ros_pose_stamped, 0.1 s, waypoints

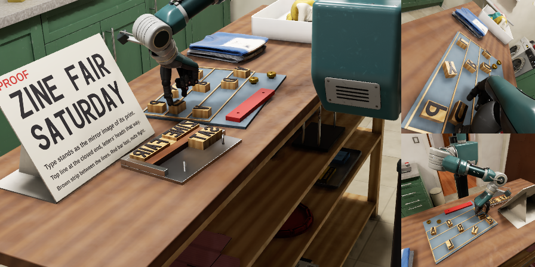R 548 -112 49, 0 0 -100, -5 -100 0, 30, tips 15 16 125, 15 78 125, 7 43 74, -10 40 66, -21 39 59. Base. Camera -291 1236 664, 45 -79 -41, -88 -48 -5
pose: {position: {x: 0.5484, y: -0.1118, z: 0.0495}, orientation: {x: -1.000, y: 0.024, z: 0.002, w: 0.002}}
gripper: {position: 0.0300}
thumb: {thumb_x: 0.0149, thumb_y: 0.0157, thumb_z: 0.1248}
index: {index_x: 0.0147, index_y: 0.0785, index_z: 0.1253}
middle: {middle_x: 0.0065, middle_y: 0.0431, middle_z: 0.0741}
ring: {ring_x: -0.0097, ring_y: 0.0401, ring_z: 0.0659}
little: {little_x: -0.0211, little_y: 0.0385, little_z: 0.0593}
base: {forward: 0.0000, left: 0.0000, turn_left: 0.000}

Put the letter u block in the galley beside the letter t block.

pose: {position: {x: 0.5494, y: -0.1116, z: 0.0460}, orientation: {x: -1.000, y: 0.023, z: 0.002, w: 0.002}}
gripper: {position: 0.0298}
thumb: {thumb_x: 0.0149, thumb_y: 0.0156, thumb_z: 0.1247}
index: {index_x: 0.0147, index_y: 0.0787, index_z: 0.1253}
middle: {middle_x: 0.0066, middle_y: 0.0431, middle_z: 0.0742}
ring: {ring_x: -0.0097, ring_y: 0.0401, ring_z: 0.0660}
little: {little_x: -0.0210, little_y: 0.0385, little_z: 0.0594}
base: {forward: -0.0003, left: 0.0002, turn_left: 0.000}
